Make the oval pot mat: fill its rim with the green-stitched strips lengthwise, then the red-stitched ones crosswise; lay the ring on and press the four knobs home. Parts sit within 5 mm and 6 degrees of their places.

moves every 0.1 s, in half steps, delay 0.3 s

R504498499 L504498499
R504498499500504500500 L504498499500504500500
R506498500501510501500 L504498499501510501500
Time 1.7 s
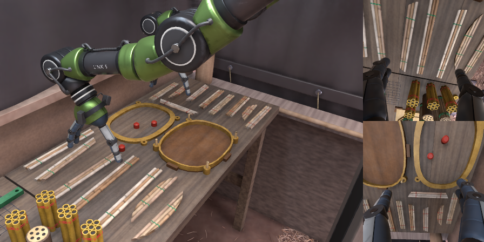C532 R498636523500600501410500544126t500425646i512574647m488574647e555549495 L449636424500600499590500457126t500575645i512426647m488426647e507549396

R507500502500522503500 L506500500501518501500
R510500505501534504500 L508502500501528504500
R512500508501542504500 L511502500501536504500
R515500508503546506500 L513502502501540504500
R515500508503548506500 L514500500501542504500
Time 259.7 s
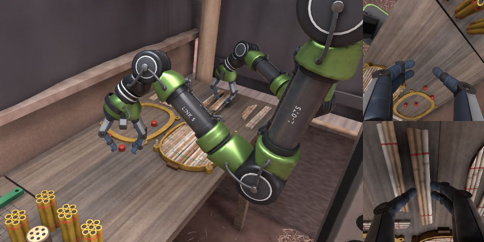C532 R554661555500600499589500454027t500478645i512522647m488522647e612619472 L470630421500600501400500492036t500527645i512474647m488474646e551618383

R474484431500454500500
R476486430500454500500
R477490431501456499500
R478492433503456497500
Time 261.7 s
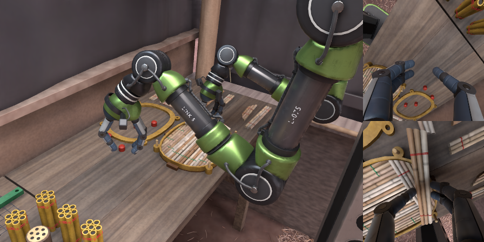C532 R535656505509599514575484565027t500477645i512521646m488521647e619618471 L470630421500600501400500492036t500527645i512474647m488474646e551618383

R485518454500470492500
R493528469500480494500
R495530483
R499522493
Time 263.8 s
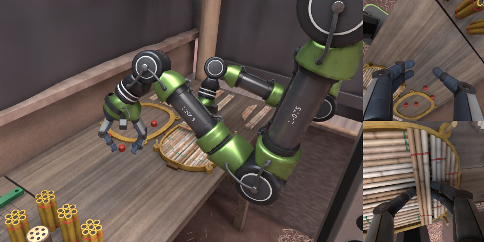C532 R531663493511598517552480583030t500476645i512523646m488523646e616618474 L470630420500600501400500492036t500527645i512474647m488474646e551618383

Rt500496501i500504500
R504500504t500496501m500504500
R505500506501500499500t500496501i500502501m500504501
R508500509t500496501i500499500m500501500
R507500510m500499500
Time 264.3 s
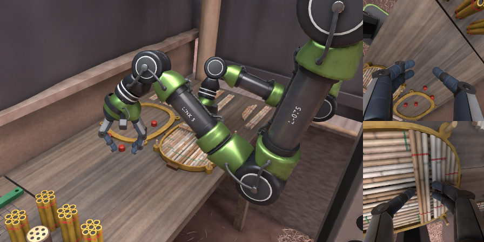C532 R531663493511598517552480583035t500474645i512526646m488526646e616618474 L470630420500600501400500492036t500527645i512474647m488474646e551618383

R508502512
R507504510501500499500t500500501
R507504507
Rt500502500
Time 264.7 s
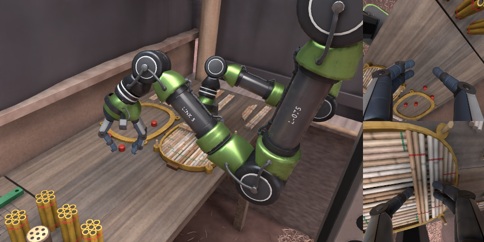C532 R531663494511598517552480583039t500470646i512526646m488526646e616618473 L470630420500600501400500492036t500527645i512474647m488474646e551618383

hold
Rt500503500
hold
Rt500502500
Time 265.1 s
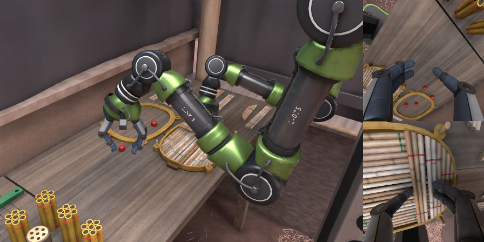C532 R532663495511598517552480583038t500471646i512526646m488526646e616618473 L470630420500600501400500492036t500527645i512474647m488474646e551618383

Rt500501500
R503502500t500501500
R501494499501500499500
R500484497
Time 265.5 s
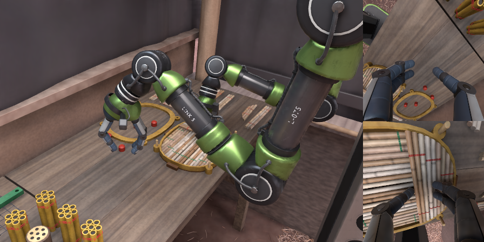C532 R532663495511598517552480583035t500473645i512526646m488526646e616618473 L470630420500600501400500492036t500527645i512474647m488474646e551618383

R506480503501506501500
R515480513500514503500
R530482527500526506500t500499500
R540482537500534508500
R547480544501542510500
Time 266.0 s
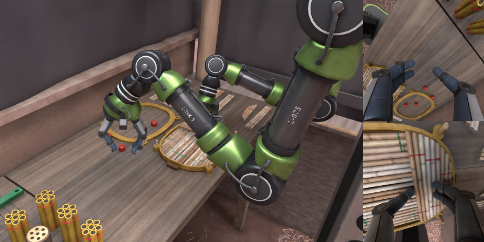C532 R532661495511598517553479582035t500474646i512526646m488526646e616618473 L470630421500600501400500492036t500527645i512474647m488474646e551618383

R551482548500544511500i500501500
R552486550498546510500
R552490550498546510500
R553494551497546508500
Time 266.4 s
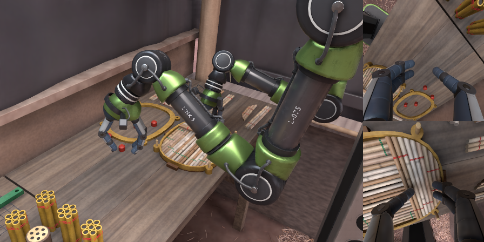C532 R538658501510598515568482571036t500473646i512526646m488526646e622618470 L470630421500600501400500492036t500527645i512474647m488474646e551618383

R553498551495546510500
R555500550495546510500
R555502550495546510500
R555502550497548508500
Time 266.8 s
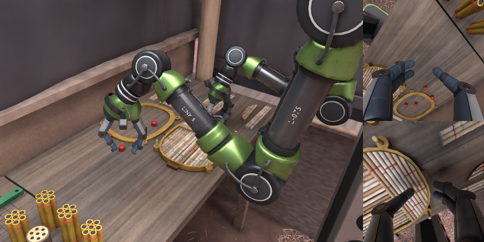C532 R546657509508599511584487553036t500473646i512526646m488526646e627617464 L470630421500600501400500492036t500527645i512474647m488474646e551618383

R553500551496548507500
R555500550496546507500
R556500551494546505500
R556502551494546505500
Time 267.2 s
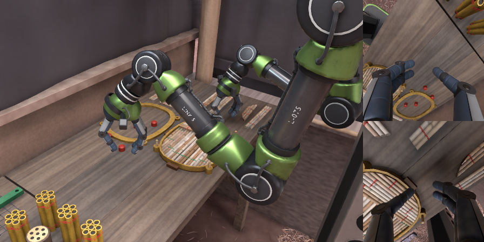C532 R554657516505600506595493530036t500473646i512526646m488526646e628615457 L470630421500600501400500492036t500527645i512474647m488474646e551618383

R553504551494548505500
R553506551496548504500
R553508551497548503500
R555510550499546501500
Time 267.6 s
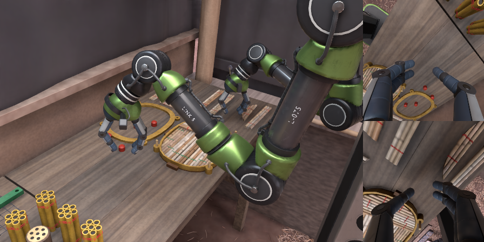C532 R562657524502600501600498506036t500473646i512526646m488526646e625615453 L470630421500600501400500492036t500527645i512474647m488474646e551618383

R555510550500546500500
R555510550501548499500
R552510550501548499500
R548514548501544499500
